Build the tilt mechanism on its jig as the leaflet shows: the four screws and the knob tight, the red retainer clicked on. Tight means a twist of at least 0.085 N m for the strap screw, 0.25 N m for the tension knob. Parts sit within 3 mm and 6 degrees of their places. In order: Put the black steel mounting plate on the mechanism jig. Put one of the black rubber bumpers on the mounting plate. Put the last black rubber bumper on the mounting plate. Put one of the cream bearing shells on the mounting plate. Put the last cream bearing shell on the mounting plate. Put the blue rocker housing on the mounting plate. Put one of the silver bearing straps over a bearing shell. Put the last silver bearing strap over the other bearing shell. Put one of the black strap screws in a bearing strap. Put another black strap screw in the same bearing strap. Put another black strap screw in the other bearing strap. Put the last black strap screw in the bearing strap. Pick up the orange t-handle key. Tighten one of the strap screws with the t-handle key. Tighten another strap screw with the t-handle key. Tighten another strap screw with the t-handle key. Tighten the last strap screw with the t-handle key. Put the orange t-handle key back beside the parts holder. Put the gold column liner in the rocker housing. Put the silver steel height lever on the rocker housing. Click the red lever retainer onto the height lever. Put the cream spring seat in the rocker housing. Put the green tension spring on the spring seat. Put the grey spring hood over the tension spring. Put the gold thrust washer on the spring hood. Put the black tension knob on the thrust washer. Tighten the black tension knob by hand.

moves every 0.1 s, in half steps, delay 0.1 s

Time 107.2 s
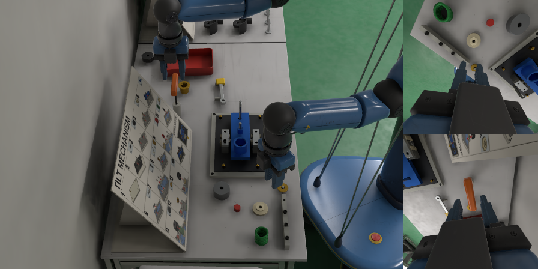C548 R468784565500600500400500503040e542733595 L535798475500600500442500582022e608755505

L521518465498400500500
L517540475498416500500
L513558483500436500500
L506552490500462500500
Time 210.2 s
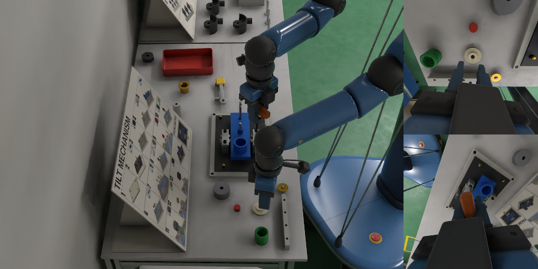C548 R527786523500600500437500422021e577735584 L529812471500600500523500597030e600731501

R500498500500384500500
R502498500500392500500
R502500500500432500500
hold
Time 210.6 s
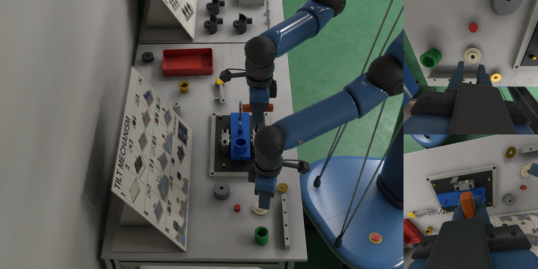C548 R527786522500600500508500400021e577735584 L529812471500600500523500597030e600731501

hold
R500498502500500500500
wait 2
R500500500
hold
R500506500
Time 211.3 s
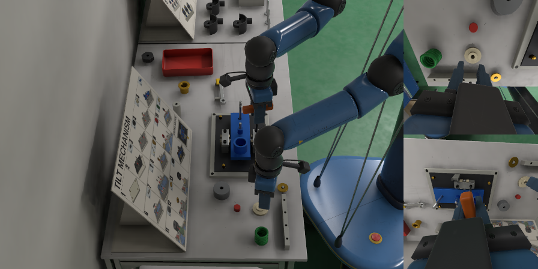C548 R527786523500600500518500402021e577735584 L529812471500600500523500597030e600731501

R500510500500508500500
R500508500500546500500
R500502500500586500500
R500502500500604502500
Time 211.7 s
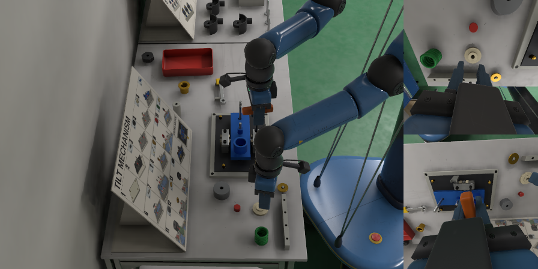C548 R527788522500600500494500400021e577735584 L529812471500600500523500597030e600731501

R500502500500608502500
R500502500500608500500
R500502500500608500500
R500502500500608500500
